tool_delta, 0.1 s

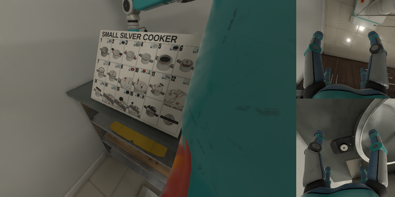R -77 156 646, 0 100 0, 0 0 -100, 126, tips 0 -72 124, 74 0 123, 0 71 124, -74 0 123. L -342 126 -232, 0 100 0, 87 0 50, 126, tips 0 73 123, 73 0 123, 0 -73 123, -73 0 123. Base. Head -60 38. Camera 293, 0 62 79, 100 0 0

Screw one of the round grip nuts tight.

R500500500500500499500t500502499i497500500m500500499r503500500 L500500500 B500500500 E501500
